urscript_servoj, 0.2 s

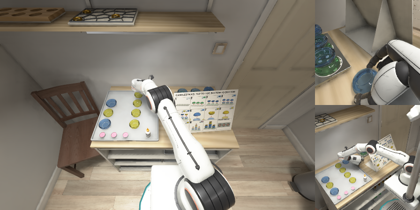R joints -25 70 56 -74 109 157, 707 79 31, 40 -47 -79, -77 -64 0, 53, tips 22 15 177, 21 115 178, 10 63 89, -14 61 79, -31 60 73. Torso joints 586. Base. Head 0 50. Camera 19 158 828, 64 0 -77, 0 -100 0
servoj([-0.4361, 1.2303, 0.9715, -1.2867, 1.8965, 2.7315])
rq_move(156)
set_thumb([0.022, 0.015, 0.177])
set_index([0.021, 0.115, 0.178])
set_middle([0.010, 0.063, 0.089])
set_ring([-0.014, 0.061, 0.079])
set_little([-0.031, 0.060, 0.073])
set_torso([0.586])
set_base([0.000, 0.000, 0.0000])
set_head([-0.0012, 0.8808])

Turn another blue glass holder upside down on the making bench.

servoj([-0.4259, 1.2277, 0.9611, -1.2471, 1.8932, 2.6846])
rq_move(199)
set_thumb([0.022, 0.027, 0.176])
set_index([0.022, 0.103, 0.177])
set_middle([0.010, 0.064, 0.089])
set_ring([-0.015, 0.062, 0.079])
set_little([-0.030, 0.060, 0.073])
